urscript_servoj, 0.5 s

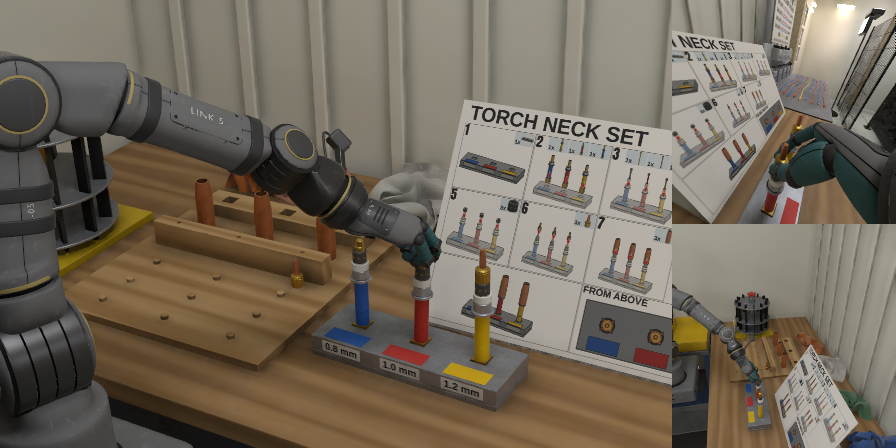R joints -67 9 -95 122 -41 21 113, 452 -242 149, 55 -3 -84, -5 -100 0, 0, tips 16 37 104, 19 56 105, 5 32 90. Torso joints 470. Base. Camera -610 -789 792, 76 47 -45, 51 -86 -5
servoj([-1.1677, 0.1656, -1.6648, 2.1337, -0.7146, 0.3738, 1.9759])
rq_move(255)
set_thumb([0.016, 0.037, 0.104])
set_index([0.019, 0.056, 0.105])
set_middle([0.005, 0.032, 0.090])
set_torso([0.470])
set_base([0.000, 0.000, 0.0000])

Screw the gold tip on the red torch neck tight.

servoj([-1.1304, 0.1999, -1.6185, 2.1232, -0.6956, 0.4038, 2.0205])
set_thumb([0.017, 0.064, 0.087])
set_index([0.017, 0.035, 0.097])
set_middle([0.004, 0.030, 0.086])
set_base([0.000, 0.000, -0.0001])
